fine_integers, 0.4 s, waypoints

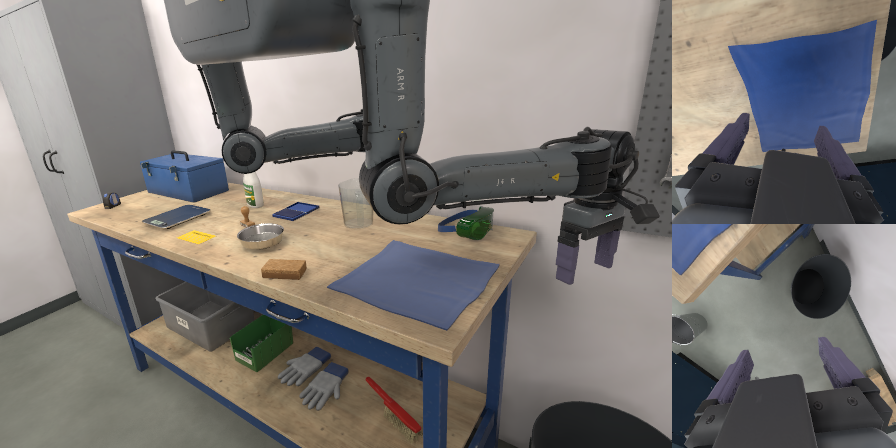R 360 -390 150, 0 0 -100, 96 -26 0, 94. L 365 43 177, 0 0 -100, -17 -99 0, 94. Base. Camera -385 -606 528, 59 72 -37, 75 -66 -8
35997,-39024,14982,24951,19060,8,9400,36459,4284,17744,31271,-2646,-4,9400,0,0,0

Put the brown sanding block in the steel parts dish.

35989,-39022,14978,24943,19055,2,9400,27738,12564,13774,30632,-6949,-32,9400,-6,11,0
